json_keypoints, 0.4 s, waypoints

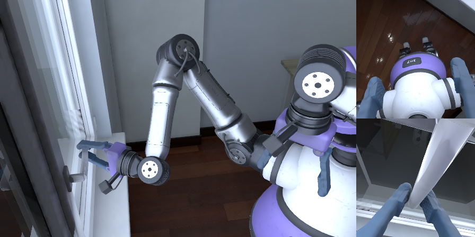R 374 -579 1318, 23 -97 -1, -2 -1 100, 15. L 301 -60 1483, 0 0 -100, 0 -100 0, 100. Camera 782 37 1950, -64 -47 -61, -59 81 -1
{"right": {"points": [346.5, -462.0, 1319.0, 374.3, -578.6, 1300.4, 373.6, -579.0, 1335.9]}, "left": {"points": [301.2, -60.1, 1602.7, 301.3, -120.2, 1482.7, 301.3, -0.2, 1482.6]}}

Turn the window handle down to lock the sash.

{"right": {"points": [355.0, -467.8, 1306.9, 387.7, -579.6, 1276.3, 383.0, -584.3, 1295.2]}, "left": {"points": [302.0, -61.0, 1602.4, 301.9, -121.1, 1482.4, 302.0, -1.1, 1482.3]}}
